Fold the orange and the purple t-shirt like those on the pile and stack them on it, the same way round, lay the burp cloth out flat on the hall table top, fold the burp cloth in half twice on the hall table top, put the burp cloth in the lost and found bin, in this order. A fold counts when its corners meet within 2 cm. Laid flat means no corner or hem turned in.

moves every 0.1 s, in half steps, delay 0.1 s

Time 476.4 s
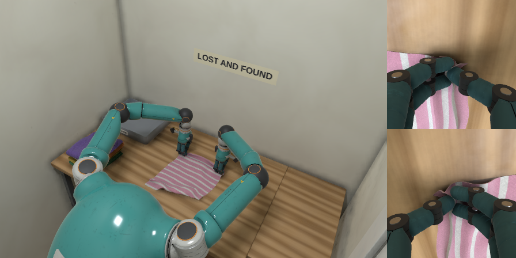C540 R540774499500600500439500420000t500495641i512507644m488507644e558707427 L496774529501600500553499585000t500504641i512494643m488494644e422705518

hold
Rt500520489
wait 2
R497504495m500482491 L499504498
R496500493500500498500t500520488 L497500495502502500500
R496494493i500482491 L498494493t500480488
R496488493502500499500 L498488491i500516492
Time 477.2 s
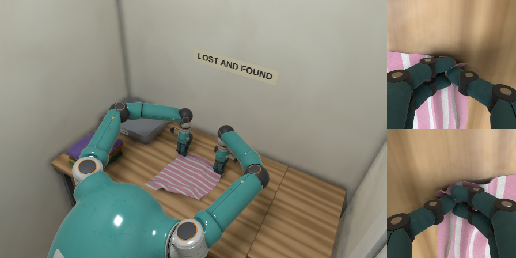C540 R540774498501600501439501420000t500495641i512507644m488507644e559707426 L495774529500600501554499584000t500504641i512494643m488494644e421704518

R494482490502500499500 L495482488502502499500
R495480488503500497500 L493480488505502497500
R493478488503500497500 L493478488m500518491
R493480488502500499500 L493478488502500499500
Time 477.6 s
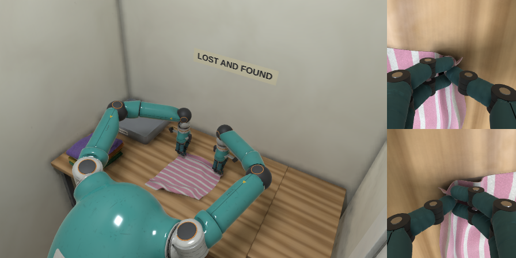C540 R538770496503600503440504420000t500496641i512507644m488507644e560704423 L494770526502600503555496584000t500503641i512494644m488493644e418702518

R495482488502498499500 L494480490502502499500
R494484490 L496482493502502499500
R493488494500500498500 L498488493
R495492495 L499492496502500500500
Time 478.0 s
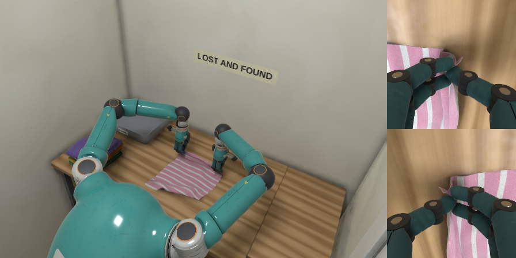C540 R537767494504600504440506420000t500496641i512507644m488507644e561702422 L493766525503600505555494583000t500503641i512494644m488493644e417700517

L499496498
R500498500502500500500
hold
hold
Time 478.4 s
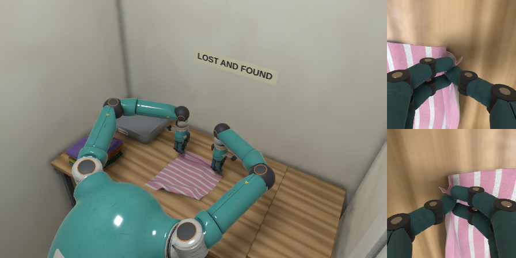C540 R536765493505600505440507420000t500496641i512507644m488507644e562701421 L493765524503600506555493583000t500503641i512494644m488493644e416699517

R496494493 L498492493
R491484486500498498500 L493482486500500498500
R487472478502498499500 L489470479503502497500
R484464473502498499500e505468479 L484464473
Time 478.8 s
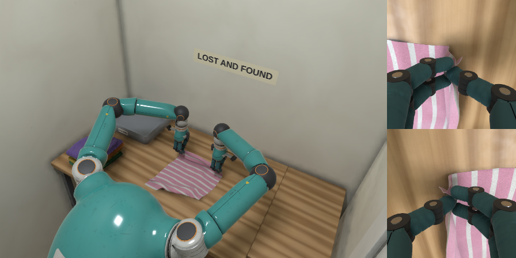C540 R535763491505600506441508420000t500496641i512507644m488507644e563699419 L492762522504600506555493583000t500503641i512494644m488493644e414697517

R483456467503498497500e507464473 L479458466504500499500
R480450462505498497500 L474450461505500497500
R479446460505498497500 L476444461505502497500
R477444459503498497500 L480446462502502499500
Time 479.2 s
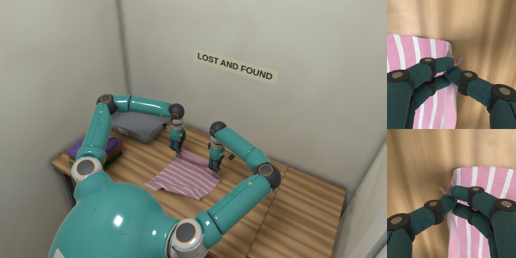C540 R531753483507599509442512419000t500496641i512507644m488507644e564692412 L487752514506599510556488582000t500503641i512494644m488493644e408691516

R479444458503498497500 L478446462502500499500e480470489
R482444457 L476446461505500497500e477466486
R483444459502500499500 L477444459e479468487
R482444463502500499500 L477444459502500499500
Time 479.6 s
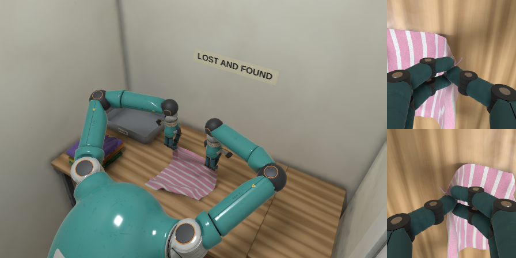C540 R527741474509599512443515419000t500496641i512507644m488507644e565685406 L482740506508599513556484581000t500503641i512494644m488493644e403685513

R480444464502500499500 L477444459502500499500
R478444462503500497500 L477448459502500499500
R479444460503500497500e492466473 L480446462502500499500
R478444462502500499500 L482444465502500499500
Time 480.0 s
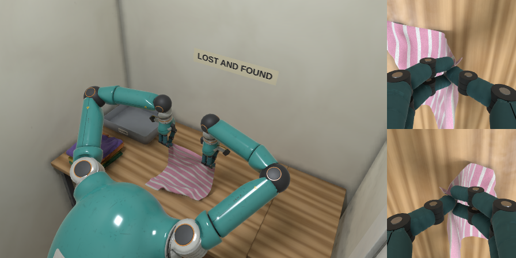C540 R523729467511598515444518419000t500496641i512507644m488507644e564680402 L478729498510598515556482581000t500503641i512494644m488493644e400681511

R478444462502500499500 L482444463502500499500
R478446464502500499500 L483446461502500499500
R480446464502500499500 L483444459504500499500e494468480
R482446463502500499500 L483444459504500499500e495466478
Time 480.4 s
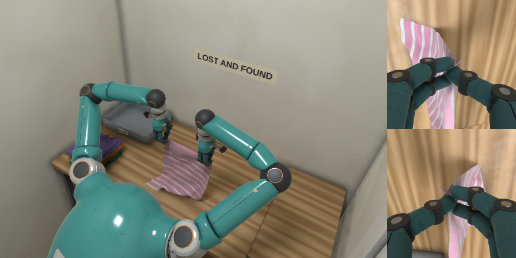C540 R518717459513598517444521420000t500496641i512507644m488507644e562674397 L473717490511598518555479581000t500503641i512494644m488493644e398675508

R483446459503500497500 L481446458502500499500
R483446459503500497500 L481448460502500499500e501480486
R480446462502500499500 L480448462502500499500i500517492e506486491
R478446464502500499500 L480446464502500499500
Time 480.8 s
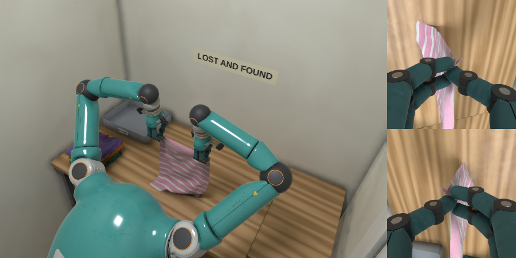C540 R513704449515597520445525420000t500496641i512507644m488507644e559667391 L469703480513597521555476580000t500503641i512494644m488493644e398668503

R478446462 L478446462i500517491
R478448462e486484497 L478448462t500480487
R479452466e487486501 L482452465
R484458472 L487458470e512484486
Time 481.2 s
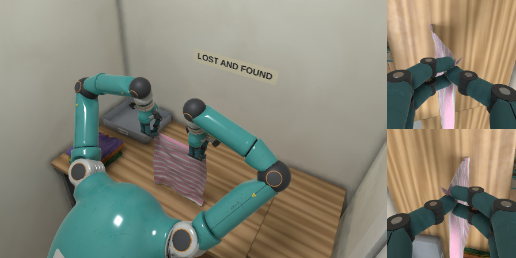C540 R508692441515597521445526421000t500496641i512507644m488507644e556663389 L464691472514597522555474580000t500503641i512495644m488493644e399663499

R489466479 L491468477e515492495
R491478486 L491478486e511498498
R496490493 L495488495
L498496500
